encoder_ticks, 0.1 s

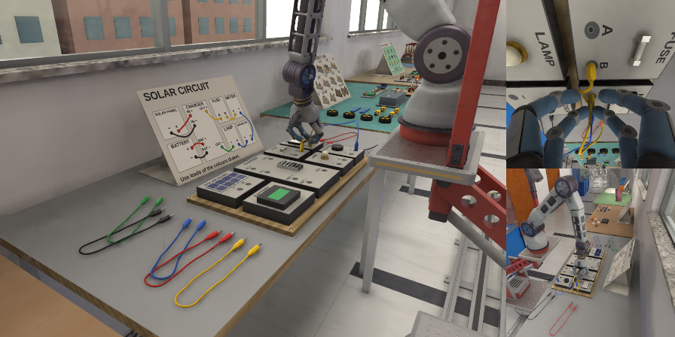R joints 4 41 132 104 -23 -109, 628 -120 73, 0 -37 -93, 100 0 0, 22, tips 18 -20 131, 18 18 128, -18 10 146, -18 -8 146. Torso joints 498. Base. Camera 128 991 451, 51 -78 -37, -84 -54 -1
2092,2510,3551,3227,1790,808,22,18,-20,131,18,18,128,-18,10,146,-18,-8,146,498,0,0,2048

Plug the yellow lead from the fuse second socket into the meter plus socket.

2092,2506,3552,3235,1791,800,22,18,-20,130,18,17,128,-18,4,144,-18,-4,144,498,0,0,2048
